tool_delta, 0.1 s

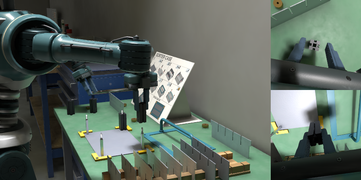R 12 371 1317, 0 100 0, 91 0 42, 26. L -218 424 1793, 44 88 -15, -33 1 -94, 46. Base. Camera 529, -1 23 97, 100 3 0

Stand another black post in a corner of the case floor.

R480492500500500510474 L500500500 B500500500
